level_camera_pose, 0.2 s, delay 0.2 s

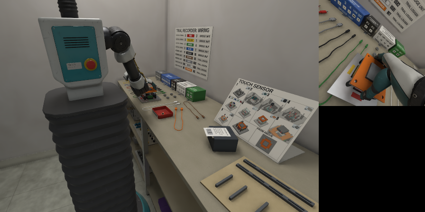R -101 464 1353, 3 100 2, 91 -4 41, 96, tips 15 -15 121, 21 109 122, 4 104 126, -13 106 122, -28 99 105. Base. Camera 534, 0 41 91, 100 1 0
R475616588503600502591496541096t500500500i500500500m500500500r500500500l500500500 B500500500

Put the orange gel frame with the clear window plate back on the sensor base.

R475620588503600502591496541092t496512502i500492502m501484500r500495501l499502499
